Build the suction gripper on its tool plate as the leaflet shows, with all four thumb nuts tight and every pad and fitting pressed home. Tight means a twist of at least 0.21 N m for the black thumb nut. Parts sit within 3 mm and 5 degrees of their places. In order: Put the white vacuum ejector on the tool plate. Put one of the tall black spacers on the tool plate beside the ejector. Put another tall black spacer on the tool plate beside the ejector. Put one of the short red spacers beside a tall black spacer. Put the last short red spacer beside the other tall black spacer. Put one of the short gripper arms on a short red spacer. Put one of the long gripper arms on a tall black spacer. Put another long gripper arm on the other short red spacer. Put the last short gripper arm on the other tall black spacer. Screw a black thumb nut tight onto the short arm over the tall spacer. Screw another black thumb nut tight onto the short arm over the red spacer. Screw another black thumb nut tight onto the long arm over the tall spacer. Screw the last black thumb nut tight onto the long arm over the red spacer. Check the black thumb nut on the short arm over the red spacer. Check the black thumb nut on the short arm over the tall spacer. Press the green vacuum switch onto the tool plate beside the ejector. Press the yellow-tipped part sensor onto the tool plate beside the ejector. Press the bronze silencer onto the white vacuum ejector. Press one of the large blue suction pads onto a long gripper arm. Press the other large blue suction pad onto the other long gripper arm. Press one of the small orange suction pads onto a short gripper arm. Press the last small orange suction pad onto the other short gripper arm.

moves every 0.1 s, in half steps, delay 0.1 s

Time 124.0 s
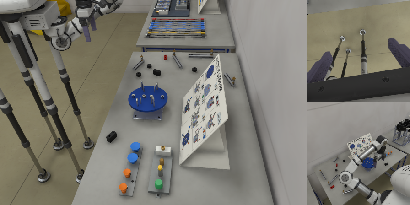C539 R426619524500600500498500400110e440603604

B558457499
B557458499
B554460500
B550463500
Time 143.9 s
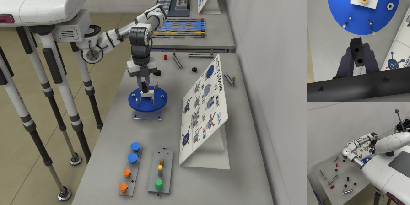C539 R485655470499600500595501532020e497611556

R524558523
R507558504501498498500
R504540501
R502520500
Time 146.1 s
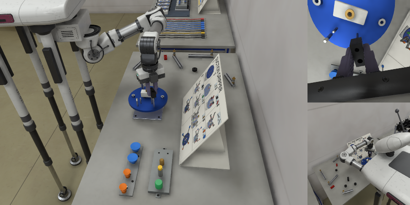C539 R491668475501600499592500538020e497617565

hold
hold
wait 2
R500500498
hold
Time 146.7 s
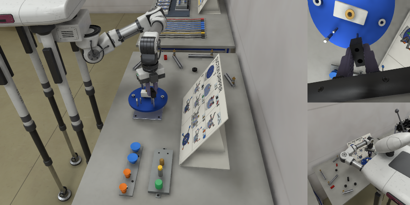C539 R491668475500600500592500538020e497617565

R501500498
R501500498
hold
hold
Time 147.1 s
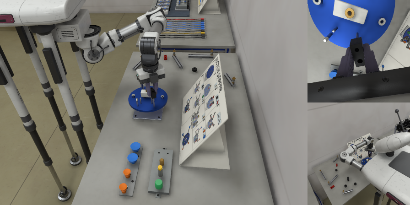C539 R491668474500600500592500538020e498617564

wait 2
R500502500500498500500
R500504500
R500506500
R500506500
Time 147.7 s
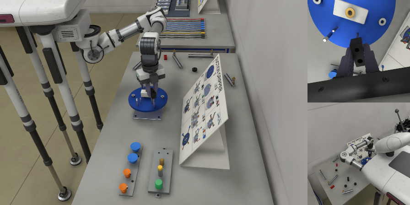C539 R491668474500600500592500539020e498617564

R502506500
R502506500
R500508500
R500510500
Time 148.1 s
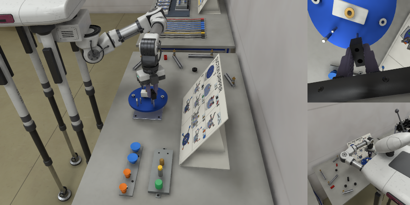C539 R491670474500600500592500539020e498618564

R500508500
R500506500
R500506500
R500508500
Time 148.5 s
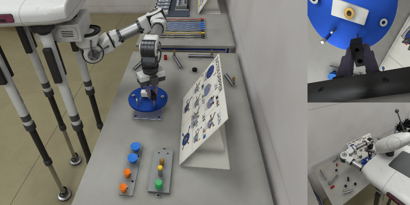C539 R491671474500600500592500539020e498618564

R500512500
R500498500
hold
hold
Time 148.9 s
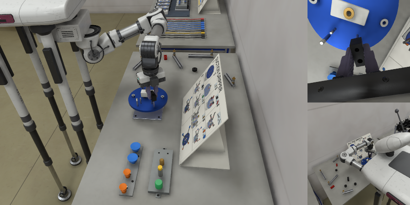C539 R491671474500600500592500539020e498619564

hold
hold
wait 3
R500502500
R498502500
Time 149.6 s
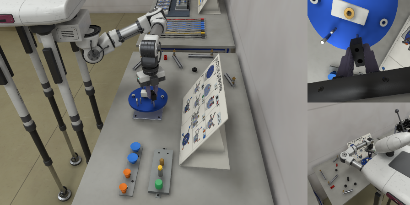C539 R491671474500600500592500539020e498618564

R498504500
R500504500
R500506502
R500506502
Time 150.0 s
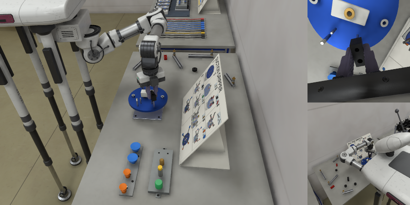C539 R491672474500600500592500539020e498619564

R500508500
R500510500
R500510500
R500510502
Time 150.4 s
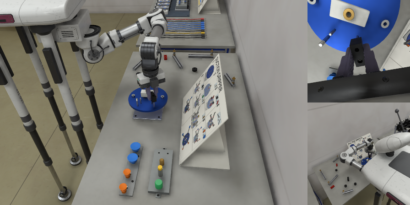C539 R491674475500600500592500539020e498619564

R500512502
R500512502
R500512502
R500514502
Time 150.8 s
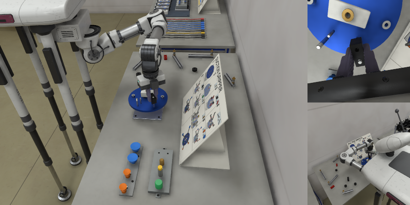C539 R491676475500600500592500539020e498620565

R500514502
R500514502
R500512500
R500512500
